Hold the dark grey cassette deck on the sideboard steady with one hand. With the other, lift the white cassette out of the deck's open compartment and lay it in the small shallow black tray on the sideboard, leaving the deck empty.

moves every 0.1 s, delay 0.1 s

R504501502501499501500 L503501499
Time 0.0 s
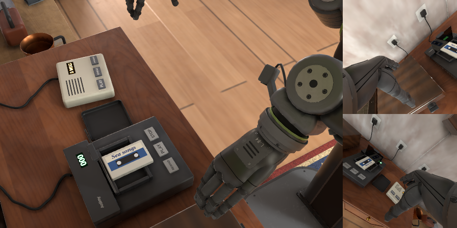C552 R491620417502600497411500455081t513490603i518589604m503590605r489590602l476588586e569589483 L522621310500600499588501548080t513510603i518411604m503410605r489410602l476412586e599574267

R504499501502498501500 Lt506497501i500497499m500499500
Lt531478501i501492497m500492499r500497499
Lt548452489i503480488m500478494r499490496l498496498
Lt542431472i504474481m500472489r497477488l495492494
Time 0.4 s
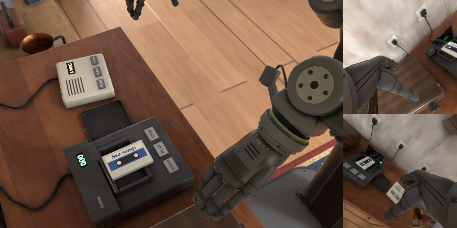C552 R491619417501600498411500454081t513490603i518589604m503590605r489590602l476588586e569588483 L522621310500600499588500548080t533499605i518406602m503405605r489408602l476412586e599574267

Lt509426461i504477481m500476486r496474483l492487488
Lt488448470i502486487m500483487l492488488
Lm500490491r498491491
Lt489491496
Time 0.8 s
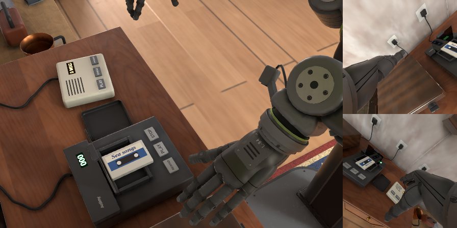C552 R491619417501600498411501454081t513490603i518589604m503590605r489590602l476588586e569588483 L522621310500600499588500548028t557419566i522382585m503375589r486381585l469401576e599574267

Lt493496498i500497496r500498498
R503503497500496501500t500502500i500499500r500497500l500498501e469522494 L502503504500501500500t495497499l499497496e491505505
R502506491500491501500t500510503i500495502m500497501 L503508509499502499500t497498499l499498497e490500509
R500511484500486501500t500502501i500498501m500497500 L504513515499503498500e488495514
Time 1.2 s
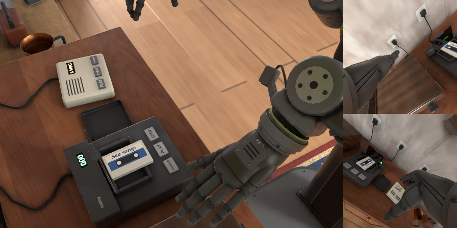C552 R491620416501600498412500453081t513491604i518588605m503590605r490588602l476587586e569589483 L522621310500600499588500548024t547413563i522381584m503372586r485378582l467399574e599574267

R499515478501481501500m500497500r500499500 L505517518499504496500e486494517
R497518474501478501500 L505521521498506495500e484492521
R497520471500476501500l500499500 L506525523498507495500t501500500e483491524
R496521470499476501500 L507528526497507494500e481491528
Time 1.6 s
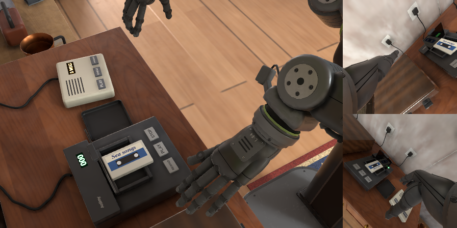C552 R489624408501600499424500435081t512493604i518586605m503586605r490587602l476586587e561594482 L523627316505600497590497543023t547413562i522381584m503372586r485378582l467399574e598570272

R496522469499475501500l500501500e442568466 L507530528497507494500e477499527
R496522468499475501500l500501500e445564461 L507531529497508493500e474509524
R495521466499475501500e449553458 L507531530497508493500t499500500
R495520464499475501500e453540456 L508532529497508493500
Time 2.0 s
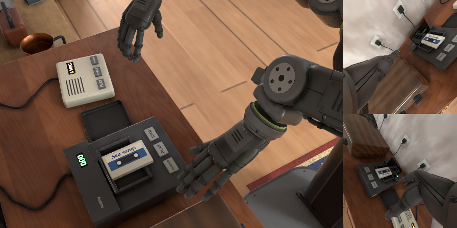C552 R487631397502600498445500416081t513493604i518586605m503586605r490587602l476586587e548609476 L525637325511599492593492535024t548413562i522381584m503372586r485378582l467399574e593565282

R494519464500475502500e458529457 L508532530498508494500
R495519465500475502500e461522456 L508532530498508494500
R495519466500475501500e463516455 L508532531498508494500t498499500
R495519466499476501500e465512454 L508532529497508494500
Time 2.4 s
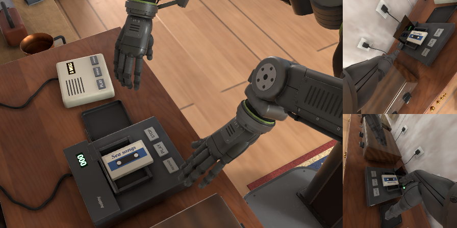C552 R484638384501600499472500404081t513493604i518586605m503586605r490587602l476586587e537618466 L527648335518598488595486527024t547413562i522381584m503372586r485378582l467399574e585569289

R494520466499476501500e467507453 L507532528497508494500t501500500e474536515
R494520466499476501500e468504451 L507531524498507494500t501500500e475544508
R494520466500475501500e469501449 L506530521498505495500e477548503
R495520465500475501500e471499446 L506529517499504496500e481547501
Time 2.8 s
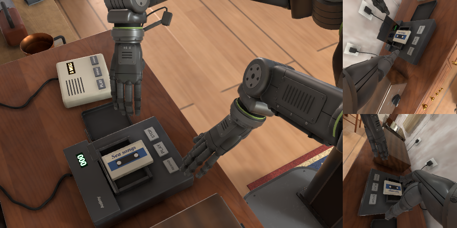C552 R482644373502600499501499400081t513493604i518586605m503586605r490587602l476586587e529619456 L528658344524596483596479519024t547413562i522381583m503372586r485378582l467399574e577577296

R495521466500475501500e473498443 L505527514499504497500e484545501
R496522467499477501500e475497442 L505525510t501500500e488543497
R496523469499478501500e478496440 L504522506l500498498e491542495
R497526472499480501500e481497442 L503519503e494538492
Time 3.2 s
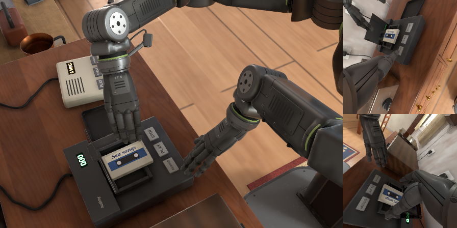C552 R479652361502600499529499404081t513493604i518586605m503586605r490587602l476586587e522618443 L529667348527594480596476515024t548413562i522381583m503372586r485378582l466398574e572589297

R498529476500483501500e485498444 L503516502l500498498e496533494
R499530483500488501500e488500452 L503512501500500500500t499500500l500498498e497525495
R501527491e492504462
R502520497e495506471 L502503501
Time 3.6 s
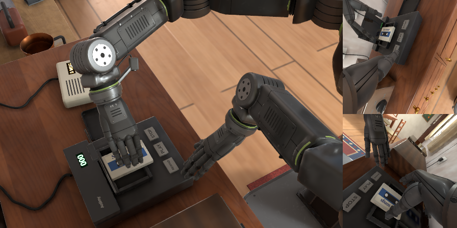C552 R478661354502600499547499412081t513493604i518586605m503586605r490587602l476586587e518616431 L529672349527594480596476515024t547413562i522381583m503372586r485378582l467396571e570599295

R503512500500499501500
hold
hold
hold
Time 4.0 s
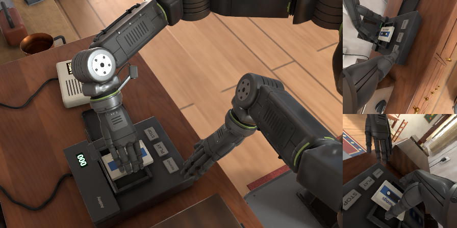C552 R477665353501600499548499412081t513493604i518586605m503586605r490587602l476586587e517616430 L529672349527594480596476515024t547413562i522381583m503372586r485378582l467396571e570600295

R503500501
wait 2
R504500501 L504500500
L504501500
L504501500
hold
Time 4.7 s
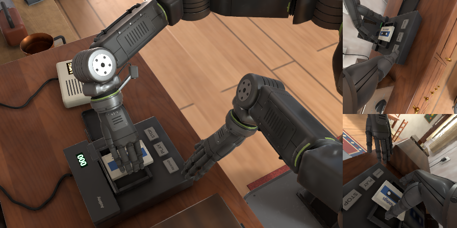C552 R478665353501600499548499412081t513493604i518586605m503586605r490587602l476586587e517616430 L530672349526594480596476515024t547413562i522380583m503372586r485378582l467396571e570599295

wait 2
R503505500 L502507501e499515498
R503511500501501501500 L501514501e499524496
R502515500 L501518500e499526497
R502516500 L501517500e499524498
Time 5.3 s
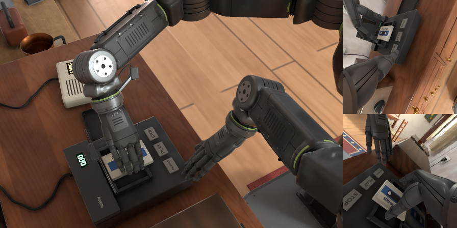C552 R478667353501600500548499412081t513493604i518586605m503586605r490587602l476586587e518617430 L530674349527594480596476515024t547413562i522380582m503372586r485378582l467396571e570602295

R502514501500500501500 L502512500
R503512501 Li501499499m501500500
hold
Lm502501501
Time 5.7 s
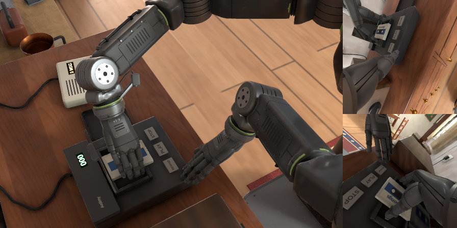C552 R478672353500600500548500412081t513493604i518586605m503586605r490587602l476586587e518618429 L530678349525595480596477515025t547413562i522379581m502370585r485378582l467396571e570606295

Li502500499
R502501500 Lm503501502
Li502500499
Li502501500m503502502
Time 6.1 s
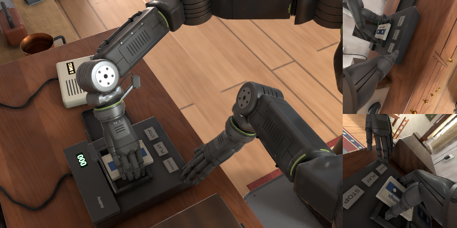C552 R478673353500600500548500412081t513493604i518586605m503586605r490587602l476586587e518619429 L530678349524595480596478515025t547413562i522379581m502370584r485378582l467396571e570606295

Rt500506500i500497500m500496500r500495500l500498501 Li502500498m504501501
Ri500497500 Lm504500500
Rt500505500i500498500m500496500r500495500 Li502499498m504502502
Rt500505500i500501499m500495500r500495500 Li502500497m504502502
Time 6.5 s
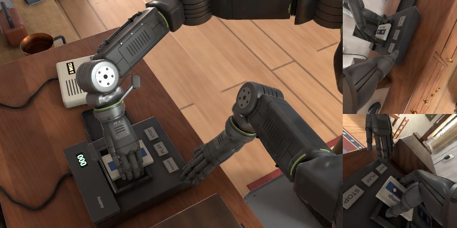C552 R478673353500600500548500412072t513497605i518581607m503583605r490583602l476584588e518619429 L529678349524595480596479515025t547413562i522380582m503370585r485378582l467396571e570606295

R502500501t500505500i500503498r500495500 Li503499497
Rt500506500m500495500r500495500l500502499 Li503498495
Rt500506500i500508498m500495500r500495500l500503499 Li502498495
Rt500501500m500495500r500499500 Li499500500
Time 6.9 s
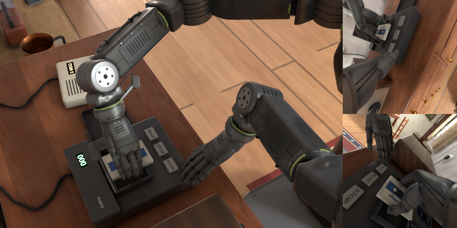C552 R478673353500600500548500412064t513502604i517580607m503578605r490577602l476584588e518619429 L529678349524595480596478515026t547413562i524379579m503370585r485378582l467396571e570606295

Rt500505500i500504499m500499500 Li498501504m504503503
Rt500518500i500494502m500497500l500499501 Lm505503503
Rt501530497i500486503m500494500r500498500l500498501 Li499502503
Rt501531495i500486502m500490499r500495500 Lm505503504
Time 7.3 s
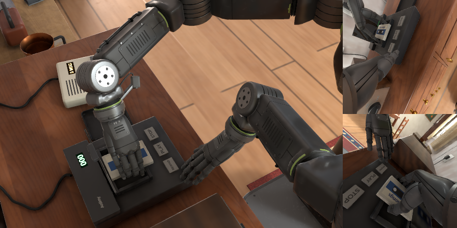C552 R478673353500600500548500412063t513505604i517584606m503577606r489577602l477585587e518619429 L529678349524595480596478515026t547413562i523378579m503371585r485378582l467396571e570606295

R504496501i500488502m501486499r501493500
R506488503m501486498l500501500
R506479510t499527494r501493500 Li499501502
R503472520500501500500
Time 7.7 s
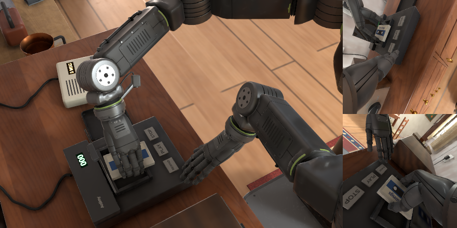C552 R478672354500600500548500412059t514508605i518580607m503578606r490578602l476584588e518618430 L529678349524595480596479515025t547413562i523379580m503371585r485378582l467396571e570606295

R495475533t499529494r500493500l500498501e500487502
R485485546500502500500e499487501 Li500503503m506503504
R475497555500503500500e497491496 Li500504504
R471507559501503500500i499490501m500488499l500498501e498500491 Li500503502m506502502
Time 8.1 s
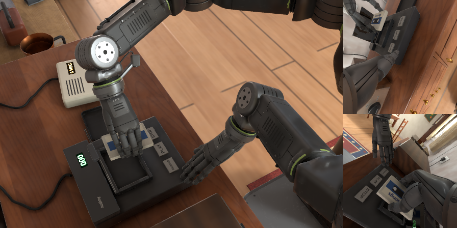C552 R477664363500600500547500412059t514507605i518579607m503577605r489577602l477582589e519614437 L529678349524595480597479515025t547413562i522379581m503370585r485378582l467396571e570607295

R471517557501503500500e495508483 Li500501500m506503503
R476524550e491508474 Lm506504503
R482530541t499530494i500491501m501489499l500498501e488507466 Li500499499
R487531532501500499500e488504457 Lm506502502
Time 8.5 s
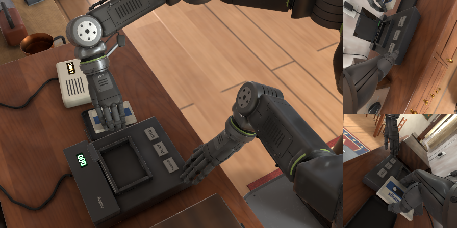C552 R466668382500600499544499410059t514506605i517579607m503577605r489576602l477580590e521613441 L529678349524595480597479515024t547413562i522381582m503372586r485378582l467396571e570606295

R493529523e487505454 Lm506502501
R498525513e488513456 Lm506502501
R503518505t499530495r501495500l500498501e492515462 Lm506502501
Lm506502500
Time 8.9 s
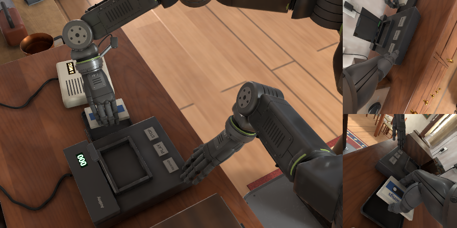C552 R461678391501600500543499410059t513506605i517579607m503577605r489576602l477578590e519612436 L529678349524595480597479515024t547413562i522380581m503372587r485378582l467396571e570606295

Lm506502500
R510502497500499500500 Lm506501499
Lm507500498
Lm507500497
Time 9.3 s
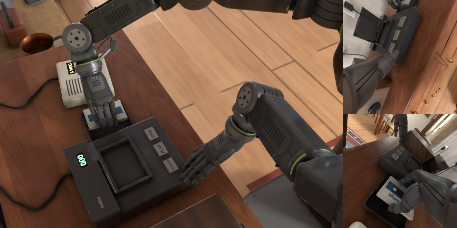C552 R460680392500600500542500409059t512506605i517579607m503577605r490577602l477577591e518612434 L529678349524595480597479515024t547413562i522380581m503372586r485378582l467396571e570606295

R512502497 Lm507499496
R513507498500497498500e493512466 Lm506499495
R513512499e491511459 Lm506502499
R512513498500496499500 Li501500501m503501500
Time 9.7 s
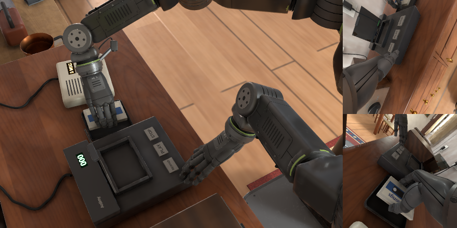C552 R460681392500600500542500409059t512506605i517579607m503577605r490577602l477577591e518612434 L529678349525595480596478515026t547413562i522379580m506369581r485378582l467396571e570607295

R513511497
R514511497 Li502501502m502501502
R515510497 Li502500500
R514507497 Li502501501m501502503
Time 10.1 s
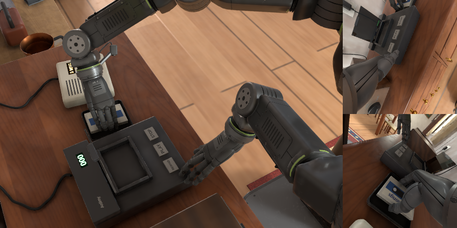C552 R459685392500600499544499410059t512506605i517579607m503577605r490577602l477577591e517612430 L530678349525595480596478515026t547413562i522378580m508369580r485378582l467396571e570607295

Lm500502503
Rt501531494i500493501r500494501 Li502501502m500502504
Li502501500m499502504
Li502501501
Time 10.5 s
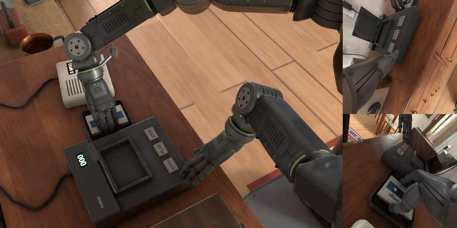C552 R460687392500600499544499410059t512506605i517579607m503577605r489577602l477577591e517613430 L529678349525595480596478515026t547413562i522379581m508369582r485378582l467396571e570607295

Li502500500m498503504
Rt501516499i500496501m500495500r500497500 Li502502501m498503504
R514501497t500499500i500501500m500499500r500500499 Li502501501m497503504
Rm500501500r500501500l500501500 Li503502501m497503505
R514500497t500499500i500502500m500502500r500502500l500502499 Li503502502m496503505
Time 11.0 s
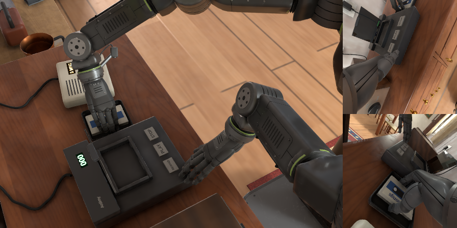C552 R460687392500600499544499410061t512505605i517579607m503577606r489577602l477577591e517613430 L529678349525595480596478515026t547413562i522379580m507369582r485378582l467396571e570607295

Rt500499500m500502500r500503500l500503499 Lm496504506
R513499497t500498500m500503500r500503500l500504499 Li502501501m495506507
R513495496t500497500l500504498 L502499499m496507508
R512489496m500501500 L503492499m496507508e501496498
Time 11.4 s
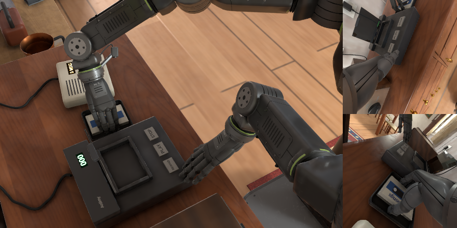C552 R460687393500600499544499410065t512502604i517580607m503580605r489580602l477578591e517613430 L529678349524595480597478515026t547413562i523380581m505369584r485378582l467396571e570606295

R512478497t500498500i500503499l499503499 L504481497i501501501m496506507e502486497
R512467497t500495500i500506499 L507470495i499500501m497507506e504477495
R513456497501498499500t500497500i500508498l499503499e496485483 L511464490i498500500m500501501e508467491
R515452497501498499500e497481483 L517464483i498499500m502497497e514459484
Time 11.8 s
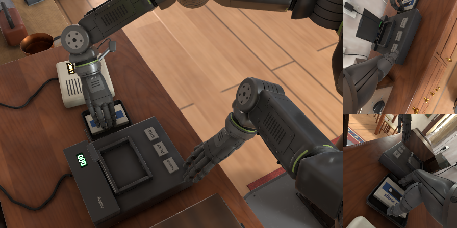C552 R458680393500600500543500410070t512498604i517581607m503581605r489581602l476580590e518609432 L530673348526595480596477515022t547413562i524380582m501376592r485378582l467396571e571601294

R515459496i500502499e497485482 L520468478m503495494e518458483
R515475496t500501500i500499500 L521472477m502497497e520461482
Ri500498500 L516480482i500500499m501497496e516473487
Ri500497500 L510489489i500499498e509487492
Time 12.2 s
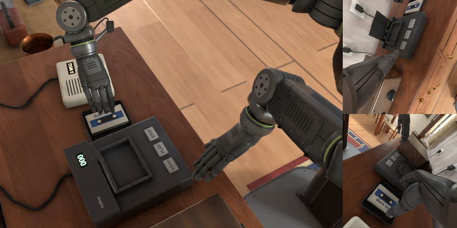C552 R459666393498600500543501410074t512497604i517586605m503581605r489581602l476581589e519599435 L535662342526595480596477515024t547413562i522379581m503373588r485378582l467396571e576585290

Ri500496500
L503499499i500499499m500501500
hold
R511501498 Li500499498m500497496
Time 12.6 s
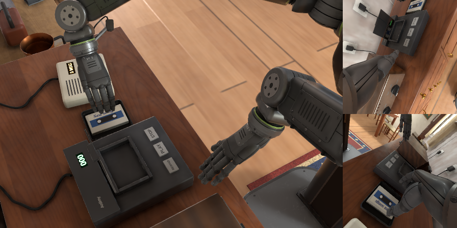C552 R459666393500600500544500410071t512498604i517581605m503581605r489581602l476582589e519599435 L537659339526594480596476515023t547413562i522380583m504374589r485378582l467396571e579580288

R512499499500499500500 Li500498498m500496495
R513490503499500503500
R516480506498500505500e502498505 Li500499498
R519474507497500506500e506498514 Li500499498
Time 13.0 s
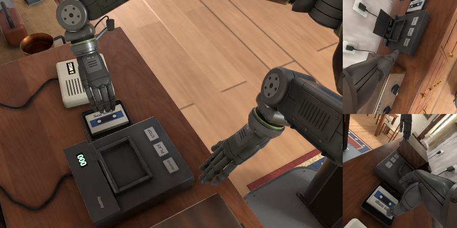C552 R460665393498600499544500410071t512498604i517581605m503581605r489581602l476582589e520598437 L537659339527594480596476515023t547413562i522379582m504374589r485378582l467396571e579580288

R520473507497500506500e505501514 Lm500501500
R515480505498500505500 Li500499499m500497496
R508488504 Li500498498
hold
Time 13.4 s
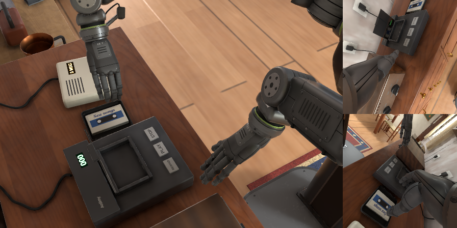C552 R464657395491600496544500410071t512498604i517581605m503581605r489581602l476582589e526595449 L537659339527594480596476515022t547413562i522380583m504376591r485378582l467396571e579580288

Li500498498m500497496
hold
Lm500501500
Lm500497497
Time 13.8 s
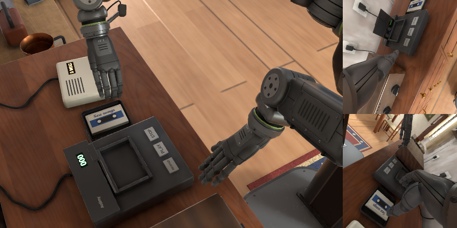C552 R464656395490599496544500410071t512498604i517581605m503581605r489581602l476582589e526595449 L537659339527594480596476515024t547413562i522379581m504374589r485378582l467396571e579580288

hold
hold
Lm500500499
Lm500500499
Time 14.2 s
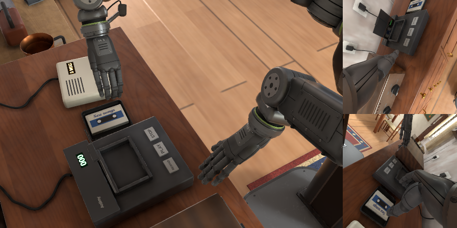C552 R464656395490599495544500410071t512498604i517581605m503581605r489581602l476582589e526595449 L537659339527594480596476515025t547413562i522379581m504372587r485378582l467396571e579580288

Lm500500499
Lm500501500
Lm500497496
hold
